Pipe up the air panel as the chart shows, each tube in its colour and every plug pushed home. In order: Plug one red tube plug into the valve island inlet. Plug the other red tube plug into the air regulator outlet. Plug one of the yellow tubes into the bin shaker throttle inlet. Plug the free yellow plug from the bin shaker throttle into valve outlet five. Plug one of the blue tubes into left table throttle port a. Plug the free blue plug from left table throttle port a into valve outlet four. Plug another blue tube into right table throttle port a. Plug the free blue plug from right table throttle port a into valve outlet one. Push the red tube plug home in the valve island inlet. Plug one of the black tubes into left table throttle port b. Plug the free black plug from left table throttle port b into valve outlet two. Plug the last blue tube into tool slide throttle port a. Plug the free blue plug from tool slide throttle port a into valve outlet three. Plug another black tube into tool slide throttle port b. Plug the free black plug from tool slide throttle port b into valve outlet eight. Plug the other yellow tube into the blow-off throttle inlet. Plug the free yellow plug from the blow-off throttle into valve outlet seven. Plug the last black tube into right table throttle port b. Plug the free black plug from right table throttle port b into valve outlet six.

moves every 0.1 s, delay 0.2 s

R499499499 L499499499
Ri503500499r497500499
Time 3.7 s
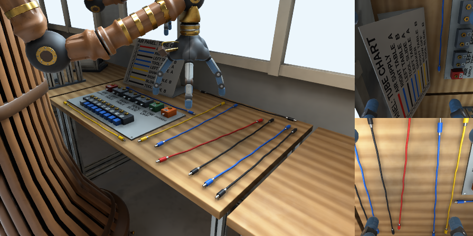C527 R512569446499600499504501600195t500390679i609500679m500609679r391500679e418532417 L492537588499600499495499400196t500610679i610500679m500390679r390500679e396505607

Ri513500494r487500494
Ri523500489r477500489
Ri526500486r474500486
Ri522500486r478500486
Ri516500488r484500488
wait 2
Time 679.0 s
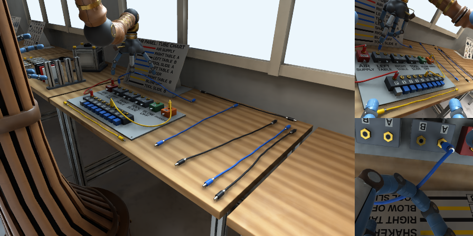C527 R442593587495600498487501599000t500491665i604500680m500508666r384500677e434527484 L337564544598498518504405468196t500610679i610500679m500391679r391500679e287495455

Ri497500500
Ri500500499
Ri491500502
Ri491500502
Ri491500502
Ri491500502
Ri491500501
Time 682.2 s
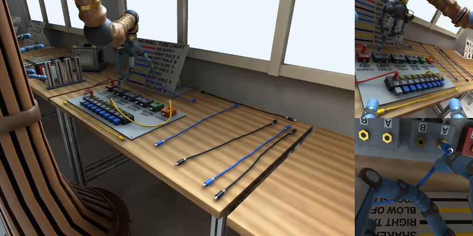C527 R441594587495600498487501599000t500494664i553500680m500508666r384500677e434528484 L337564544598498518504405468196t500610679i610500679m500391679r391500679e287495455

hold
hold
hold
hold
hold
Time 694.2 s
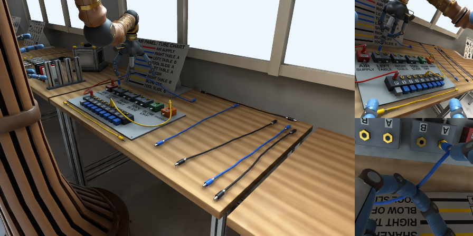C527 R442594586495600498487501599000t500491665i580500679m500508666r384500677e434528484 L337564544598498518504405468196t500610679i610500679m500391679r391500679e287495455

hold
hold
hold
hold
hold
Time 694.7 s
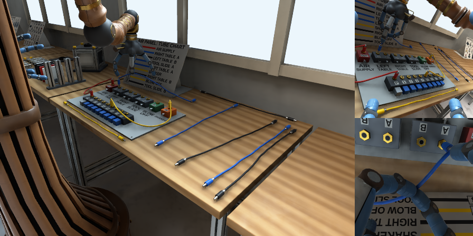C527 R441594586495600498487501599000t500491665i580500679m500508666r384500677e434528484 L337564544598498518504405468196t500610679i610500679m500391679r391500679e287495455

hold
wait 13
R500500499
hold
hold
R501500499
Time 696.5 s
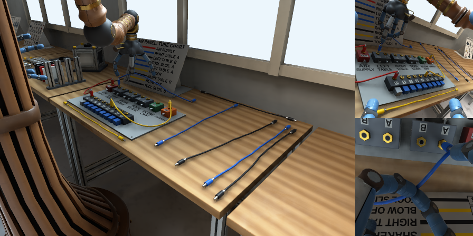C527 R441594586495600498487501599000t500491665i580500679m500508666r384500677e434528484 L337564544598498518504405468196t500610679i610500679m500391679r391500679e287495455

hold
hold
R500499498
hold
hold
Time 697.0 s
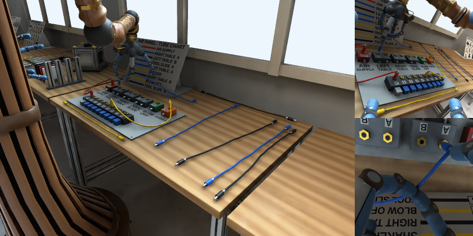C527 R442595586495600498487501599000t500491665i580500679m500508666r384500677e434528484 L337564544598498518504405468196t500610679i610500679m500391679r391500679e287495455

hold
hold
hold
hold
hold
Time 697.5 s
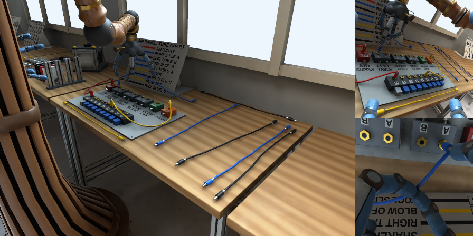C527 R442595586495600498487501599000t500491665i580500679m500508666r384500677e434528484 L337564544598498518504405468196t500610679i610500679m500391679r391500679e287495455

hold
hold
hold
hold
hold
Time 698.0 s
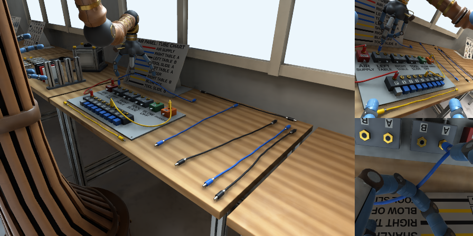C527 R442595586495600498487501599000t500491665i580500679m500508666r384500677e434528484 L337564544598498518504405468196t500610679i610500679m500391679r391500679e287495455

hold
R501500500
hold
hold
hold
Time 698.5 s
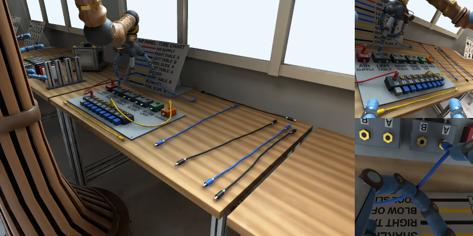C527 R442595587495600498487501599000t500491665i580500679m500508666r384500677e434528484 L337564544598498518504405468196t500610679i610500679m500391679r391500679e287495455

hold
hold
R500500498
hold
R500501499
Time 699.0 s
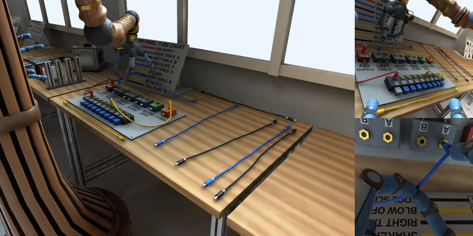C527 R442595586495600498487501599000t500491665i580500679m500508666r384500677e434528484 L337564544598498518504405468196t500610679i610500679m500391679r391500679e287495455

hold
R500500499
R500500499
hold
hold
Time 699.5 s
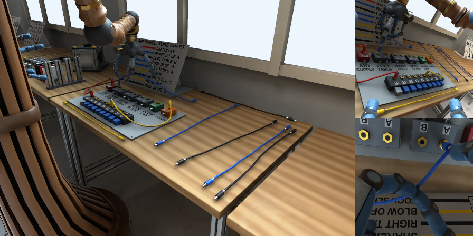C527 R442595586495600498487501599000t500491665i580500679m500508666r384500677e434528484 L337564544598498518504405468196t500610679i610500679m500391679r391500679e287495455

hold
hold
hold
hold
hold
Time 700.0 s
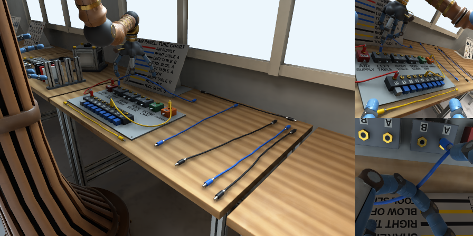C527 R442596586495600498487501599000t500491665i580500679m500508666r384500677e434528484 L337564544598498518504405468196t500610679i610500679m500391679r391500679e287495455

R500499499
R500498499
R500497499
hold
R500498500
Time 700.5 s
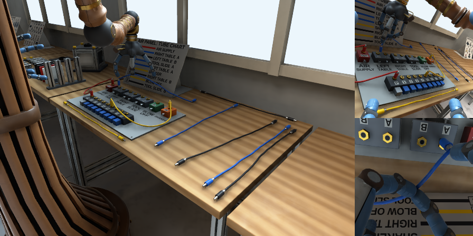C527 R442595586495600499487501599000t500491665i580500679m500508666r384500677e434528484 L337564544598498518504405468196t500610679i610500679m500391679r391500679e287495455

R500498499
R500498499
R500498499
R500497499
R500497499
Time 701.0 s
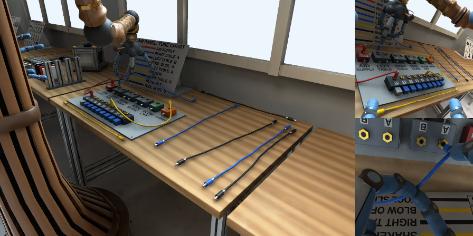C527 R442594587495600499487501599000t500491665i580500679m500508666r384500677e434527484 L337564544598498518504405468196t500610679i610500679m500391679r391500679e287495455

R501497499
hold
R500498499
R500498499
hold
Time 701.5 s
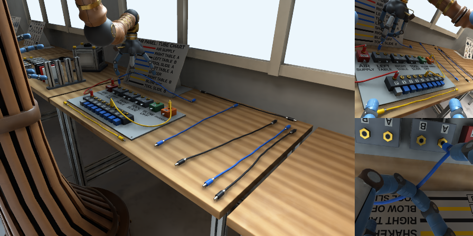C527 R442593587495600498487501599000t500491665i580500679m500508666r384500677e434527484 L337564544598498518504405468196t500610679i610500679m500391679r391500679e287495455

hold
hold
hold
hold
hold
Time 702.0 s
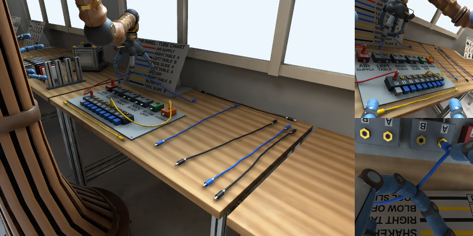C527 R442593587495600498487501599000t500491665i580500679m500508666r384500677e434527485 L337564544598498518504405468196t500610679i610500679m500391679r391500679e287495455

hold
hold
hold
hold
hold
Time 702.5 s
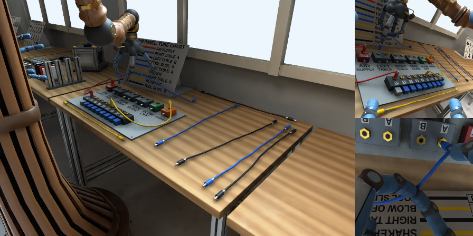C527 R442593587495600498487501599000t500491665i580500679m500508666r384500677e434527485 L337564544598498518504405468196t500610679i610500679m500391679r391500679e287495455

hold
hold
hold
hold
hold
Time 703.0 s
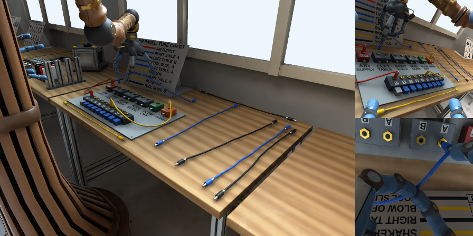C527 R442593587495600498487501599000t500491665i580500679m500508666r384500677e434527485 L337564544598498518504405468196t500610679i610500679m500391679r391500679e287495455

hold
hold
hold
hold
hold
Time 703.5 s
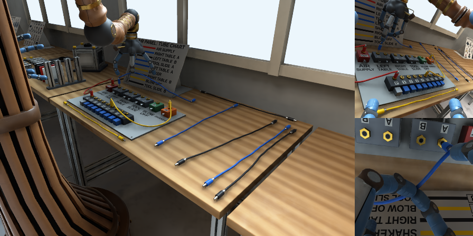C527 R442593587495600498487501599000t500491665i580500679m500508666r384500677e434527485 L337564544598498518504405468196t500610679i610500679m500391679r391500679e287495455

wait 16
R500500498
hold
R500500499
R500500499
hold
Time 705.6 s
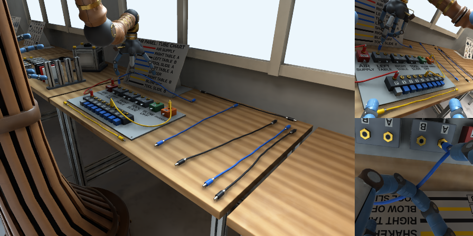C527 R442593587495600498487501599000t500491665i580500679m500508666r384500677e434527484 L337564544598498518504405468196t500610679i610500679m500391679r391500679e287495455

R499501498
hold
hold
hold
hold
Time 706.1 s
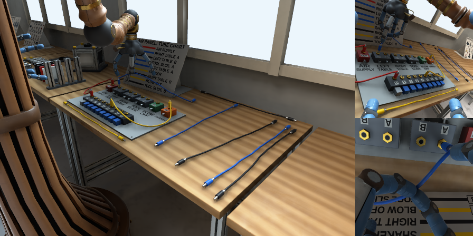C527 R441594587495600498487501599000t500491665i580500679m500508666r384500677e434528484 L337564544598498518504405468196t500610679i610500679m500391679r391500679e287495455

hold
hold
hold
hold
hold
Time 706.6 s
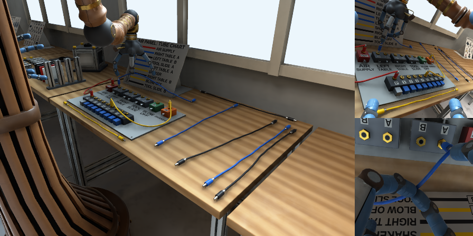C527 R441594587495600498487501599000t500491665i580500679m500508666r384500677e434528484 L337564544598498518504405468196t500610679i610500679m500391679r391500679e287495455

hold
hold
hold
hold
R501500499
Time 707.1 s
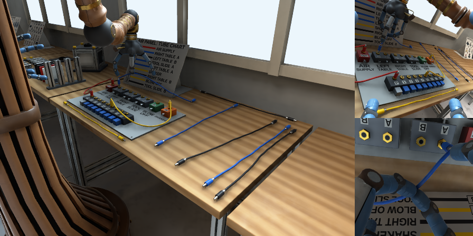C527 R441594587495600498487501599000t500491665i580500679m500508666r384500677e434528484 L337564544598498518504405468196t500610679i610500679m500391679r391500679e287495455

hold
hold
R500500499
hold
hold
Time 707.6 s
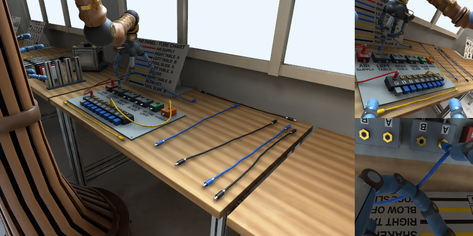C527 R442594587495600498487501599000t500491665i580500679m500508666r384500677e434527484 L337564544598498518504405468196t500610679i610500679m500391679r391500679e287495455

hold
hold
hold
hold
hold
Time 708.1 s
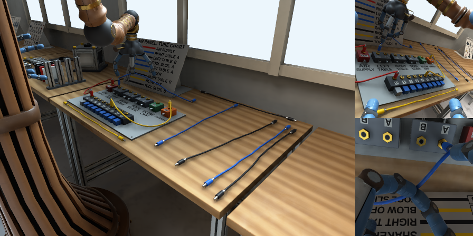C527 R442594587495600498487501599000t500491665i580500679m500508666r384500677e434527484 L337564544598498518504405468196t500610679i610500679m500391679r391500679e287495455

hold
hold
R500500499
hold
R500501499
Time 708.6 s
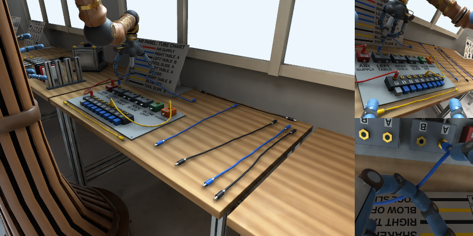C527 R442594587495600498487501599000t500491665i580500679m500508666r384500677e434527484 L337564544598498518504405468196t500610679i610500679m500391679r391500679e287495455

R500502499
R500502499
R499501499
hold
R500500498
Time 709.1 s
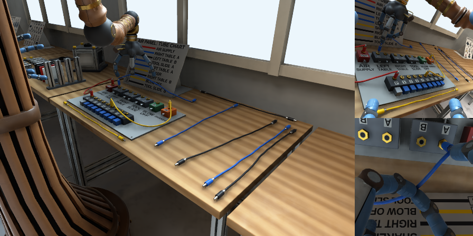C527 R442595587495600498487501599000t500491665i580500679m500508666r384500677e434527484 L337564544598498518504405468196t500610679i610500679m500391679r391500679e287495455

hold
hold
hold
hold
hold
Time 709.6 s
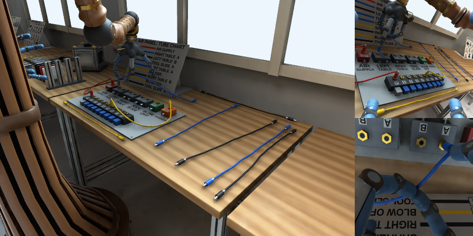C527 R441596586495600498487501599000t500491665i580500679m500508666r384500677e434528484 L337564544598498518504405468196t500610679i610500679m500391679r391500679e287495455

hold
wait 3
R500499499
R500498499
hold
hold
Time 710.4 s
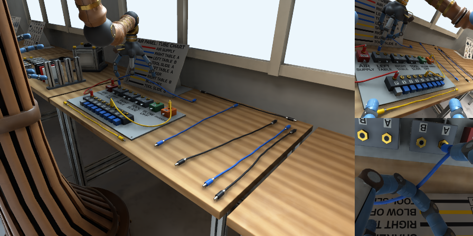C527 R441596587495600498487501599000t500491665i580500679m500508666r384500677e434528484 L337564544598498518504405468196t500610679i610500679m500391679r391500679e287495455

R501499499
R501498499
hold
R500498499
R500498499
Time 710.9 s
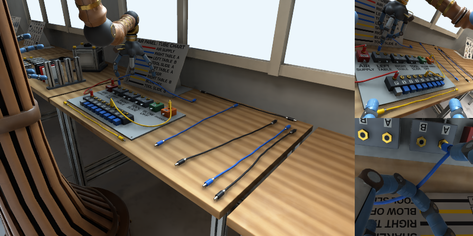C527 R442595587495600498487501599000t500491665i580500679m500508666r384500677e434528484 L337564544598498518504405468196t500610679i610500679m500391679r391500679e287495455

hold
hold
hold
hold
hold
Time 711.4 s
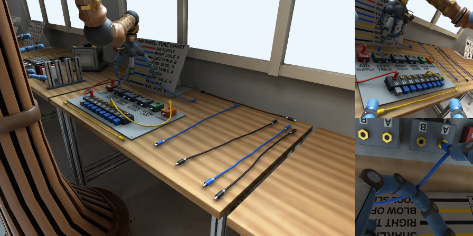C527 R442595587495600499487501599000t500491665i580500679m500508666r384500677e434527484 L337564544598498518504405468196t500610679i610500679m500391679r391500679e287495455

hold
hold
hold
hold
hold
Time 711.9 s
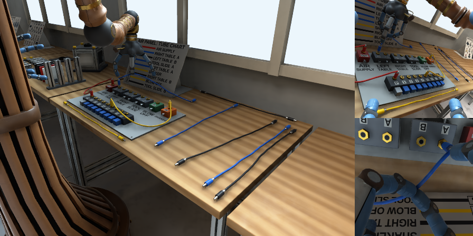C527 R442595587495600498487501599000t500491665i580500679m500508666r384500677e434527484 L337564544598498518504405468196t500610679i610500679m500391679r391500679e287495455

hold
hold
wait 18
R500500498
hold
hold
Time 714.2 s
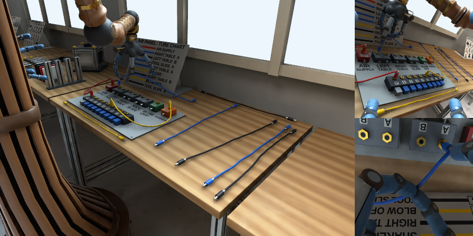C527 R442595587495600498487501599000t500491665i580500679m500508666r384500677e434527484 L337564544598498518504405468196t500610679i610500679m500391679r391500679e287495455

hold
hold
hold
hold
hold
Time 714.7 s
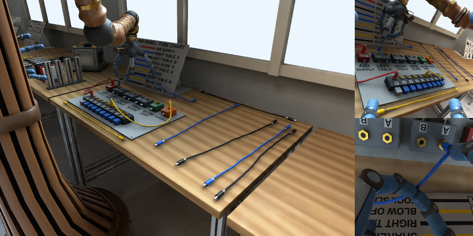C527 R441595586495600498487501599000t500491665i580500679m500508666r384500677e434528484 L337564544598498518504405468196t500610679i610500679m500391679r391500679e287495455

hold
hold
hold
hold
hold
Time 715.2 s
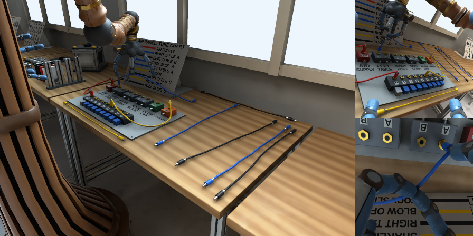C527 R441595586495600498487501599000t500491665i580500679m500508666r384500677e434528484 L337564544598498518504405468196t500610679i610500679m500391679r391500679e287495455

hold
hold
hold
hold
hold
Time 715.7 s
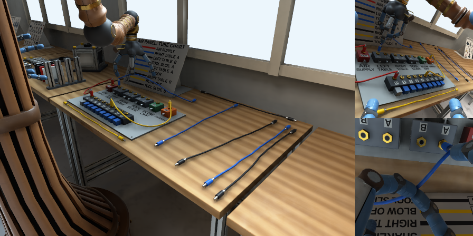C527 R441595586495600498487501599000t500491665i580500679m500508666r384500677e434528484 L337564544598498518504405468196t500610679i610500679m500391679r391500679e287495455

hold
hold
hold
hold
hold
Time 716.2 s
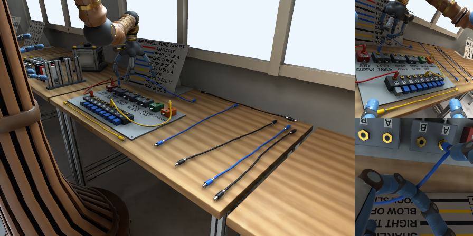C527 R441595586495600498487501599000t500491665i580500679m500508666r384500677e434528484 L337564544598498518504405468196t500610679i610500679m500391679r391500679e287495455

hold
hold
hold
hold
hold
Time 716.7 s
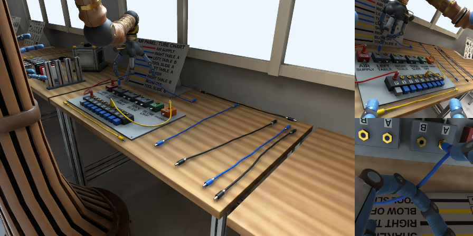C527 R441595586495600498487501599000t500491665i580500679m500508666r384500677e434528484 L337564544598498518504405468196t500610679i610500679m500391679r391500679e287495455

hold
R500499499
hold
hold
R500498499
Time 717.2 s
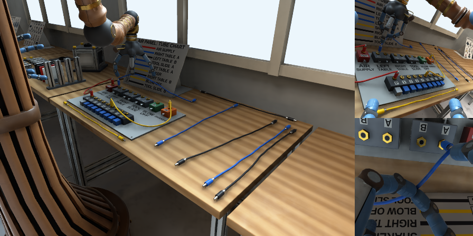C527 R441595586495600498487501599000t500491665i580500679m500508666r384500677e434528484 L337564544598498518504405468196t500610679i610500679m500391679r391500679e287495455

hold
hold
R500499500
hold
R500499499
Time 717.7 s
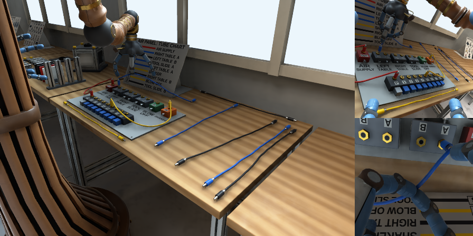C527 R441595587495600499487501599000t500491665i580500679m500508666r384500677e434528484 L337564544598498518504405468196t500610679i610500679m500391679r391500679e287495455

hold
hold
hold
hold
hold
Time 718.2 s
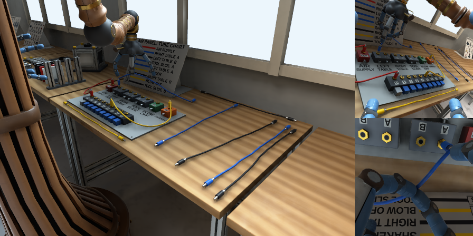C527 R441595587495600498487501599000t500491665i580500679m500508666r384500677e434527484 L337564544598498518504405468196t500610679i610500679m500391679r391500679e287495455

hold
hold
hold
hold
hold
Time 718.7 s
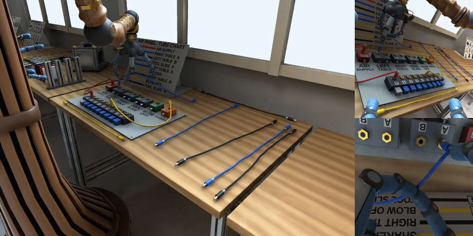C527 R441595587495600498487501599000t500491665i580500679m500508666r384500677e434527484 L337564544598498518504405468196t500610679i610500679m500391679r391500679e287495455

hold
hold
hold
hold
hold
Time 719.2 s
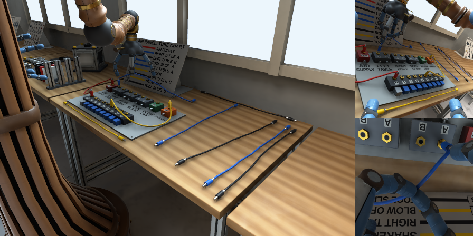C527 R441595587495600498487501599000t500491665i580500679m500508666r384500677e434527484 L337564544598498518504405468196t500610679i610500679m500391679r391500679e287495455

hold
hold
hold
hold
hold
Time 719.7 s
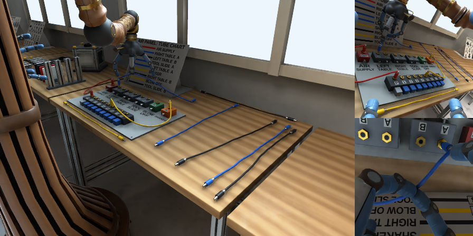C527 R441595587495600498487501599000t500491665i580500679m500508666r384500677e434527484 L337564544598498518504405468196t500610679i610500679m500391679r391500679e287495455

hold
hold
hold
hold
R501500500
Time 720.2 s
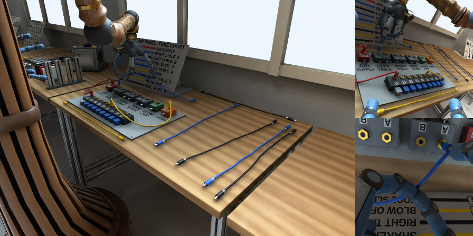C527 R441595587495600498487501599000t500491665i580500679m500508666r384500677e434527484 L337564544598498518504405468196t500610679i610500679m500391679r391500679e287495455

hold
R500499499
hold
hold
hold
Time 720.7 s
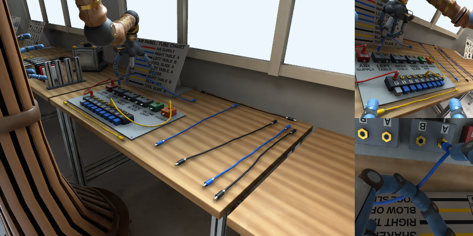C527 R442595587495600498487501599000t500491665i580500679m500508666r384500677e434527485 L337564544598498518504405468196t500610679i610500679m500391679r391500679e287495455

hold
hold
hold
hold
hold
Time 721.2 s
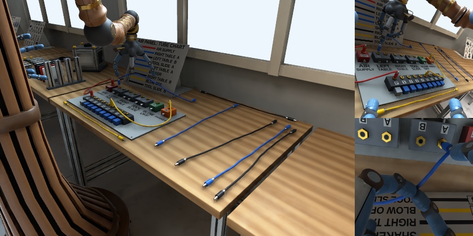C527 R441595587495600498487501599000t500491665i580500679m500508666r384500677e434527485 L337564544598498518504405468196t500610679i610500679m500391679r391500679e287495455

hold
hold
R500500498
hold
R500500499
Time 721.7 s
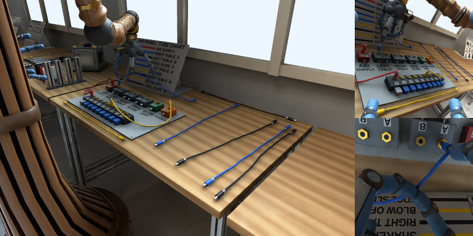C527 R441595587495600498487501599000t500491665i580500679m500508666r384500677e434527485 L337564544598498518504405468196t500610679i610500679m500391679r391500679e287495455

hold
hold
hold
hold
hold
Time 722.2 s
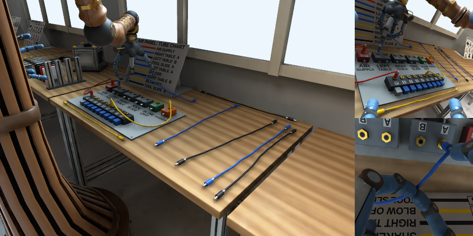C527 R441595587495600498487501599000t500491665i580500679m500508666r384500677e434527485 L337564544598498518504405468196t500610679i610500679m500391679r391500679e287495455

hold
hold
hold
R501500499
R501501499
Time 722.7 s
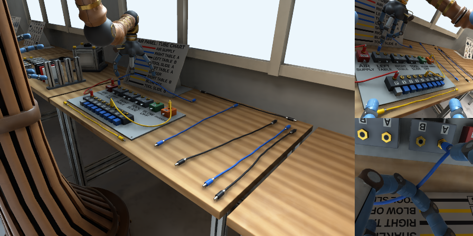C527 R441595587495600498487501599000t500491665i580500679m500508666r384500677e434527485 L337564544598498518504405468196t500610679i610500679m500391679r391500679e287495455

R500501499
hold
R500500498
R500501498
R500501499
